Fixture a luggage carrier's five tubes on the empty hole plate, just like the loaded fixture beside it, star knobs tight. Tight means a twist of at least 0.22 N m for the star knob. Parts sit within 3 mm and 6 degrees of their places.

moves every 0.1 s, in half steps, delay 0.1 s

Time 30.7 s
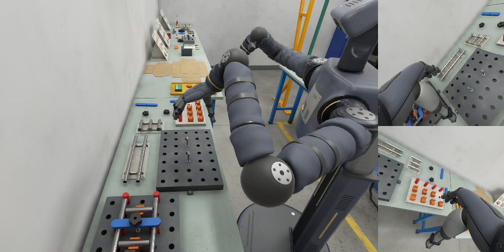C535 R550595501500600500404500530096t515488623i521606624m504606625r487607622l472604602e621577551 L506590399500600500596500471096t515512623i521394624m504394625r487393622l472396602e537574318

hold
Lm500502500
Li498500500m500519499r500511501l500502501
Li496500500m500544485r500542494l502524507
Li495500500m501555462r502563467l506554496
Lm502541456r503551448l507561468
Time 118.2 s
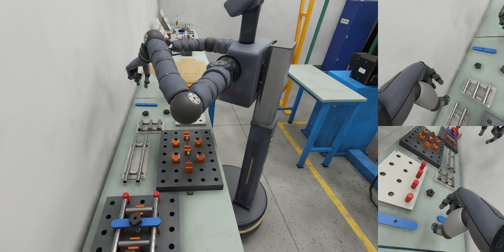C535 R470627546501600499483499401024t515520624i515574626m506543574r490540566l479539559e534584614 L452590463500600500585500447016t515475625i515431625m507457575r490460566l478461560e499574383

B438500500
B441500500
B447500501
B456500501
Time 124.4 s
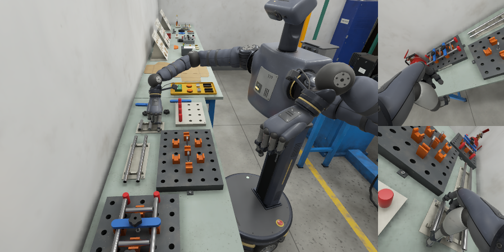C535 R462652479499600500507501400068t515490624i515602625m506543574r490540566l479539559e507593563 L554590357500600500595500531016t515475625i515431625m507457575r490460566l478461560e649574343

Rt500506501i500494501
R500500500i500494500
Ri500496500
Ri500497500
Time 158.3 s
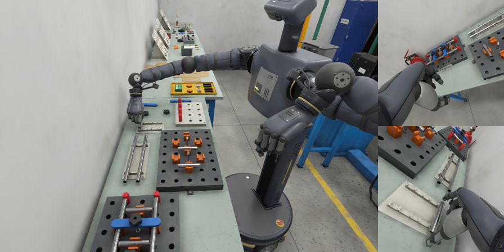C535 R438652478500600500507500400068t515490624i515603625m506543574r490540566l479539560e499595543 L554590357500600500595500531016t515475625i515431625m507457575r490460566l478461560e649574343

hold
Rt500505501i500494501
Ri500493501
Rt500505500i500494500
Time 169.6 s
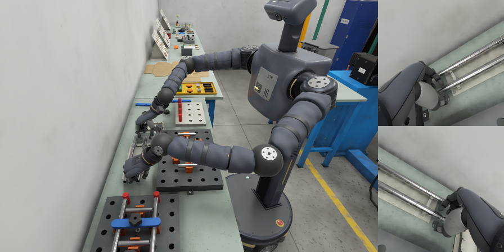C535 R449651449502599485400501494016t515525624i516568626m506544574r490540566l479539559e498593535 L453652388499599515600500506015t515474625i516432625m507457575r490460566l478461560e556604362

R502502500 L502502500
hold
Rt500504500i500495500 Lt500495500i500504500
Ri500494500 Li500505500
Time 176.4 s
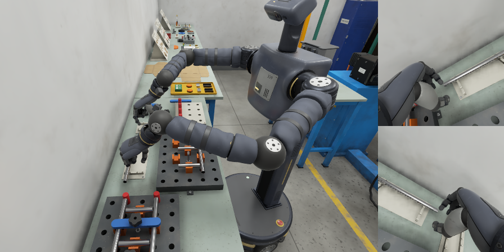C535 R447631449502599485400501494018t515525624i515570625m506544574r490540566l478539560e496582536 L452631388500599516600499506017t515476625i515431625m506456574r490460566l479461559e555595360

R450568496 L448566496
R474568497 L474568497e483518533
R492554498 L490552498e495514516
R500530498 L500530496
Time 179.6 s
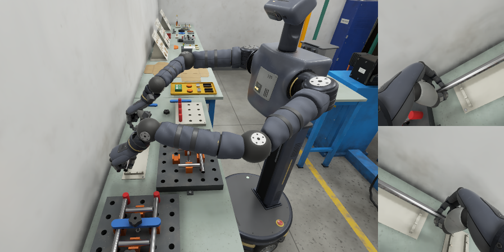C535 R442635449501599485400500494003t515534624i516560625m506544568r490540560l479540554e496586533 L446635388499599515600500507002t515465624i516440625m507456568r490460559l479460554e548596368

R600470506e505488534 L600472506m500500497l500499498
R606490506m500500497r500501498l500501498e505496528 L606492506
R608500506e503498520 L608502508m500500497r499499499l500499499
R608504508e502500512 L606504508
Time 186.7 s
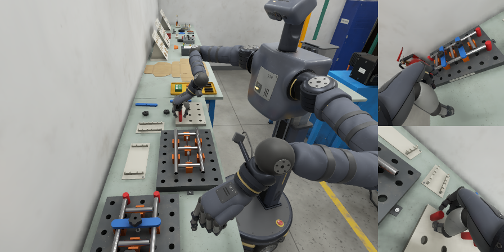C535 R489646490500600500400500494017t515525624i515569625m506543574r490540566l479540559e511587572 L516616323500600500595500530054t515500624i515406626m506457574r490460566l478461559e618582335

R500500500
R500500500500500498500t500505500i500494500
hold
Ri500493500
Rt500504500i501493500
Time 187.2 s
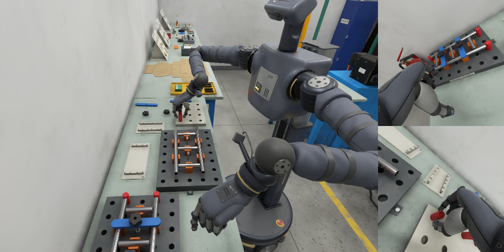C535 R489646490501600500400501494011t515528624i515565626m506543574r490540566l479540559e511587572 L516616323500600500595500530054t515500624i515406626m506457574r490460566l478461559e618582335

Rt500504500i501495500
Rt499500500
Rt500505498i501492497m500500499r500500499
Rt501511496i502487495m500500497r500500497l500500497
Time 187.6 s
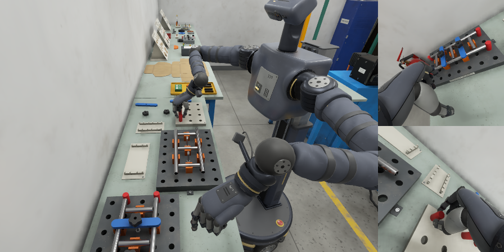C535 R489646490501600500400501494008t515530625i516562627m506543574r490540566l479540559e511587572 L516616323500600500595500530054t515500624i515406626m506457574r490460566l478461559e618582335

Rt501515495i502485494
Ri502486495m500500497r500500497
R502486500t501512497i501488497m500500497r500500497l501501498
R502462500t501508498i501493498m500500497l501501498
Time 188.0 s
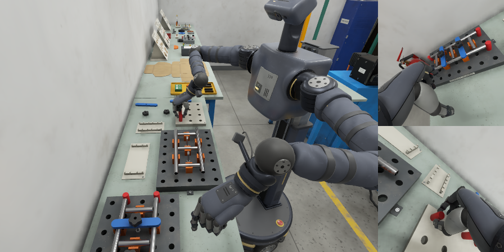C535 R489646490501600500400501494007t515530624i516560625m506544571r490540563l479540557e511587572 L516616323500600500595500530054t515500624i515406626m506457574r490460566l478461559e618582335

R502436494t501506498i501494498m500500497r500500497l500501498e494468496
R503414486t501507499i501493498m500500497r500500497l500500498e488458492
R507410466500496500500t501509498i501491497m500500497l500500498e477458467
R514424440500494500500t501510498i501490497m500500497r500501498l500501498e462466441
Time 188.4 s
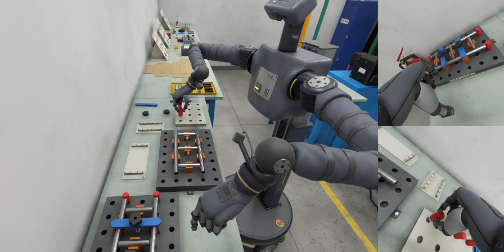C535 R490634488500600500400500494008t515530624i516561626m506544568r490540560l479541554e510581571 L516616323500600500595500530054t515500624i515406626m506457574r490460566l478461559e618582335

R519448417500494500500t501512496i502488496m500500497r500501498l500501498e453474414
R522476403500492500500t501513496i502487496e452486398
R524494397500490500500t501514496i502485495m500501498r500501499e460494390
R524498395500492500500 Le500500500
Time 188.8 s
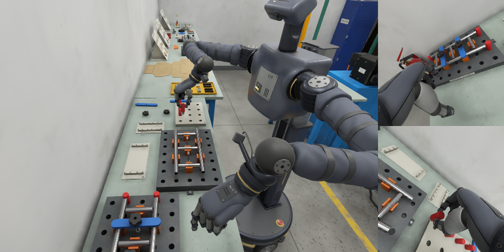C535 R494622472500600500401500489007t516531624i515560626m506544564r490541557l478542552e501576554 L516616323500600500595500530054t515500624i515406626m506457574r490460566l478461559e618582335

R526500397500492500500r499501499
R526498397500492500500r499501499
R526502399500490500500
R524498397498490502500
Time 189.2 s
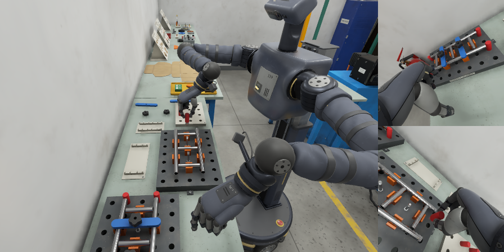C535 R499622449501600501402501482007t515531624i515560626m506545563r490542556l478542551e496574529 L516616323500600500595500530054t515500624i515406626m506457574r490460566l478461559e618582335

R524500397498492500500
R526500399498492500500
R526498399498492500500e519496409
R524498397498490502500e528494405
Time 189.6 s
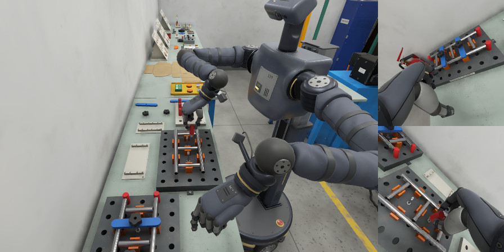C535 R504622426501600501403501476007t515531624i515560626m506545563r490542556l478542551e497576507 L516616323500600500595500530054t515500624i515406626m506457574r490460566l478461559e618582335

R524498397500490502500e533494407
R526500399500492500500e537496415
R524502399498492500500e543500418 Le500498500
R524510399498492500500e547506422
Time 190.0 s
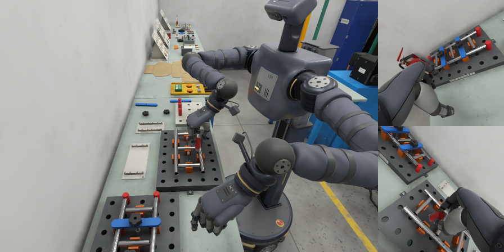C535 R510622404500600501405501470007t515531624i515560626m506545563r490542556l478542551e504574487 L516616323500600500595500530054t515500624i515406626m506457574r490460566l478461559e618583335

R519528415498492502500
R514554438
R507564464
R502562488e510554492
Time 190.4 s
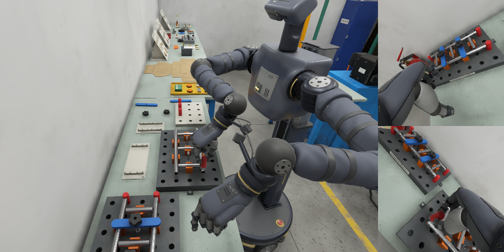C535 R515629385500600501406500465007t515531624i515560626m506545563r490542556l478542551e514578472 L516616323500600500595500530054t515500624i515406626m506457574r490460566l478461559e618582335

R498542500e502546504
R498518504
hold
hold
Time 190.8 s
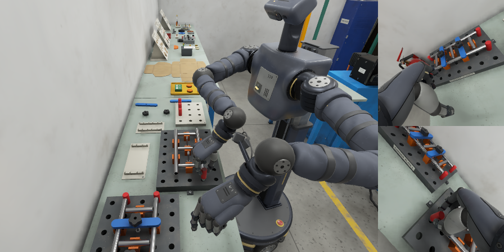C535 R515638383500600500406500465007t515531624i515560626m506545563r490542556l478542551e516586470 L516616323500600500595500530054t515500624i515406626m506457574r490460566l478461559e618582335

hold
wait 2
R500498502
hold
hold
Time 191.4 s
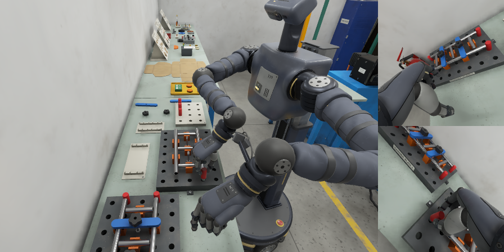C535 R515638384500600500406500465007t515531624i515560626m506545563r490542556l478542551e516586471 L516616323500600500595500530054t515500624i515406626m506457574r490460566l478461559e618582335

R500500506
R498504510
R498506506
R500506502
R502510500
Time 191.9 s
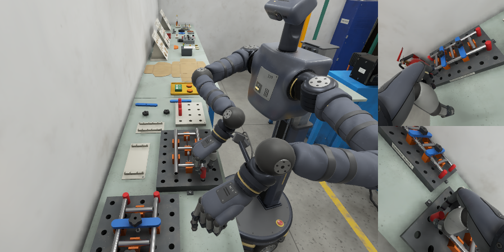C535 R514639385500600500406500465007t515531624i515560626m506545563r490542556l478542551e515587472 L516616323500600500595500530054t515500624i515406626m506457574r490460566l478461559e618582335

R502512500
R500508500
hold
hold
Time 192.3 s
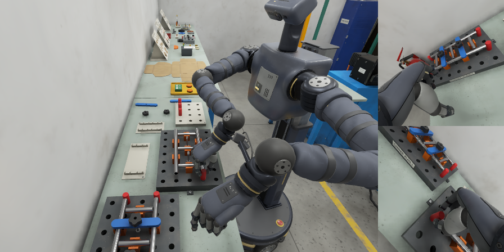C535 R514641385500600500406500465007t515531624i515560626m506545563r490542556l478542551e515588472 L516616323500600500595500530054t515500624i515406626m506457574r490460566l478461559e618582335

hold
R500502502
R500506502e502518500
R500508500e502522504
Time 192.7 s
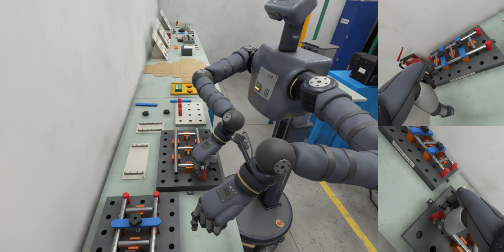C535 R514642385500600500406500465007t515531624i515560626m506545563r490542556l478542551e515588472 L516616323500600500595500530054t515500624i515406626m506457574r490460566l478461559e618582335

R500508500t502511497i502490497e502518504
R500504500t500504499i500496499
Rt500499500i500501500
Rt500498500i500502500
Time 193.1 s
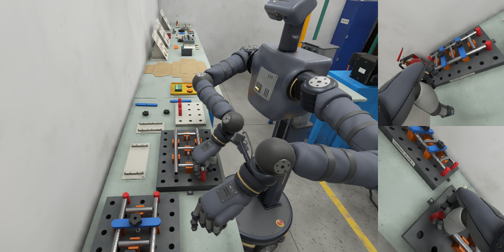C535 R514643385500600500406500465008t516530624i515561626m506545563r490542556l478542551e515592472 L516616323500600500595500530054t515500624i515406626m506457574r490460566l478461559e618582335

Rt500497500i500503500
Rt500496500i500504500
Rm500500501r500500501
Rt500499500i500503500m500501504r500498503l500498504
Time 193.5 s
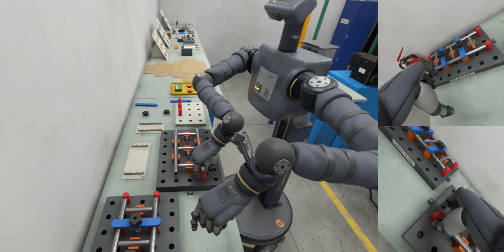C535 R514643385500600500406500465014t516526624i515565626m506545563r490542556l478542551e516592472 L516616323500600500595500530054t515500624i515406626m506457574r490460566l478461559e618582335

Rm500500505r500498506l500499503
Rm500499508r500499504l501498506
R500496502t499498500i499503499l501499504
R500470502m500500502r500500502l501499504
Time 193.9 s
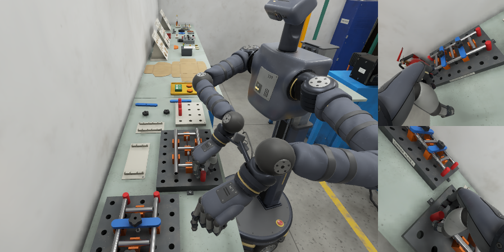C535 R514643385500600500406500465015t516526624i515567626m507544570r490541561l478539556e516592472 L516616323500600500595500530054t515500624i515406626m506457574r490460566l478461559e618582335

R500444508m500500502
R493438538500498500500t500499500i500501500r500500502
R485448572r500500502l500500501e452472562
R479470593500496498500m500500502r500500502e445462578
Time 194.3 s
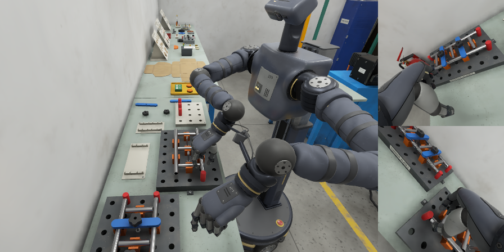C535 R513632390499600500407499464019t515524624i515570625m507544573r490541564l479539559e512588475 L516616322500600500595500530054t515500624i515406626m506457574r490460566l478461559e618582335

R476490601500494498500r500500502e447470592
R476498603502494500500
R478500603502496500500
R478500603502496498500
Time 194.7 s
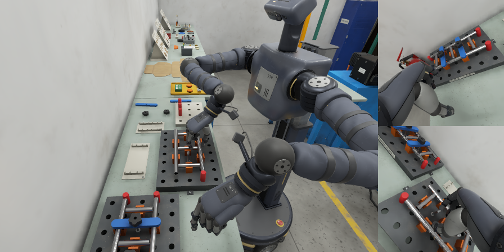C535 R508629412499600500408499460019t515524624i515570625m507544574r490540566l478539560e501582494 L516616323500600500595500530054t515500624i515406626m506457574r490460566l478461559e618582335

R478502605500494498500e476496609
R478502605500494498500
R478500605502496500500
R478500603502496500500
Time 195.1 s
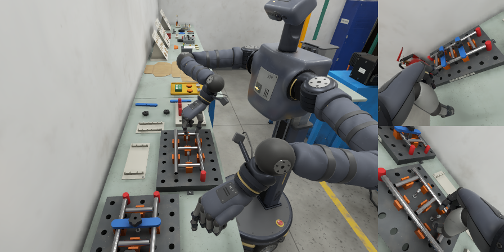C535 R504630434500600499410500457019t515524624i515570625m507544574r490540566l478539560e496582517 L516616323500600500595500530054t515500624i515406626m506457574r490460566l478461559e618582335

R478500601502494500500
R478502601500494498500
R478500603500496498500
R478500603500496500500
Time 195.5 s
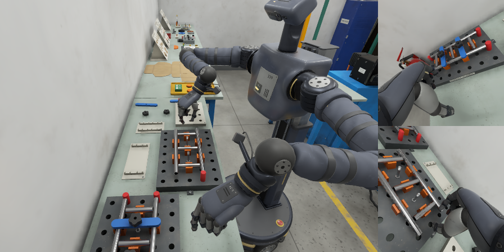C535 R499630457500600500411500454019t515524624i515570625m507544574r490540566l478539560e498583543 L516616323500600500595500530054t515500624i515406626m506457574r490460566l478461559e618582335

R478500603502494500500
R478500603502494500500
R478500601500496500500
R478500601500496500500
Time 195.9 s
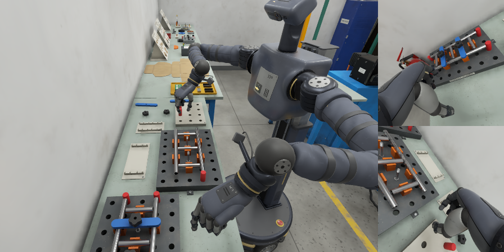C535 R494630479500600500413500450019t515524624i515570625m507544574r490540566l478539560e509583570 L516616323500600500595500530054t515500624i515406626m506457574r490460566l478461559e618582335

R478504601500494498500
R481516591
R483530577500498500500
R490540550
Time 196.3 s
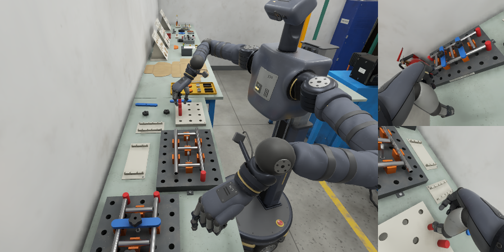C535 R490632500500600500415500447019t515524624i515570625m507544574r490540566l478539560e528581590 L516616323500600500595500530054t515500624i515406626m506457574r490460566l478461559e618582335

R495542524
R498528508
hold
hold
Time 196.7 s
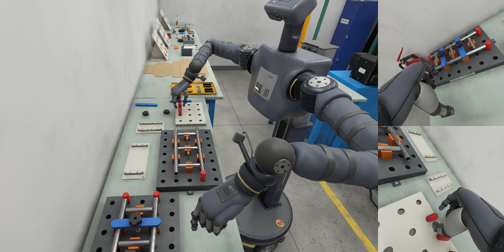C535 R488639505500600500415500447019t515524624i515570625m507544574r490540566l478539560e535582595 L516616323500600500595500530054t515500624i515406626m506457574r490460566l478461559e618582335

hold
R500498498500498500500
R500502498
R500520498
R500538500
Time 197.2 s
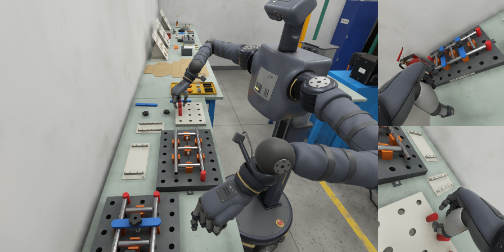C535 R488640505500600500416500446019t515524624i515570625m507544574r490540566l478539560e535582594 L516616323500600500595500530054t515500624i515406626m506457574r490460566l478461559e618582335

R500536500t500505499i500496499m500500499
R500522500t500501500i500498500m499500500
Rt500504499i500496499m500500499
R502502500t501508498i501492498m500500497r500500497l501500498
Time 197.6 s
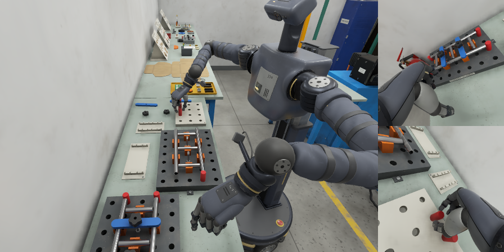C535 R488646505500600500416500446015t515526624i515568625m506544574r490540566l478539560e534584594 L516616323500600500595500530054t515500624i515406626m506457574r490460566l478461559e618582335

Rt500501500i500499500m500500501r500499500l501500500
Rt500503500i500497500m500500499r500500499l500500499
Rt500497501i500504501m500500502r500500502l500500501
Rt500503500i500497500m500500499r500501500l500500499
Rt500500501i500500501m500500502r500500501l500500501
Rt500503501i500498501
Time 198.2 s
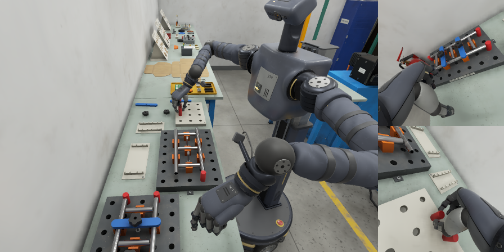C535 R489646505500600500416500446011t515529624i516566625m507544573r490540565l479539559e534584594 L516616323500600500595500530054t515500624i515406626m506457574r490460566l478461559e618582335

Rt500503501i500497501
Rt500504500i500496500
Rt500501500i500498500
Rt500506498i501494498m500500499r500500499l501500499
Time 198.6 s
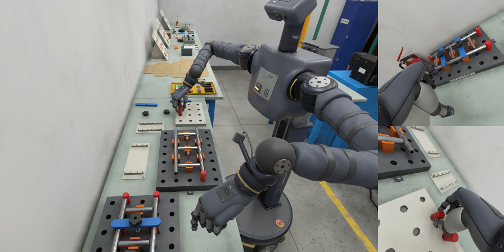C535 R489646505500600500416500446008t516531625i515563626m507544575r490540566l478539560e534584594 L516616323500600500595500530054t515500624i515406626m506457574r490460566l478461559e618582335

Rt501512496i502488496m500500497r500500497l501500497
Rt501516495i502485495
Rt501515495m500500497r500500497l501500497
R500486500m500500497r500500497l501501497
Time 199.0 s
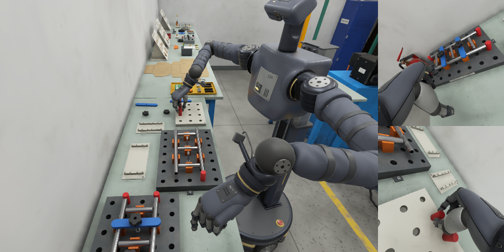C535 R489646505500600500416500446006t515533624i516562625m507544572r490540563l479539557e534584594 L516616323500600500595500530054t515500624i515406626m506457574r490460566l478461559e618582335

R500462500m500500497e502486502
R498434494m500500497r500500497l500500498e498476502
R501412484m500500497r500501497l500500498
R501410462500502500500
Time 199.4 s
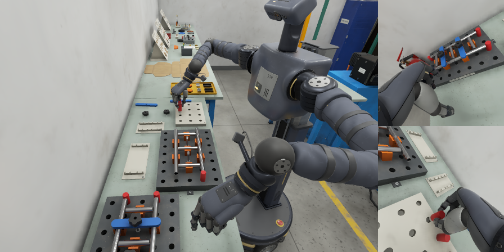C535 R488636504500600500415500447005t515533624i515562625m507544568r490540560l479539554e534581594 L516616323500600500595500530054t515500624i515406626m506457574r490460566l478461559e618582335

R500426436t501514496m500500497r500501498l500501498
R499450414500504500500
R500476400500506500500m500500497r500501498l500501499
R502494392500506500500
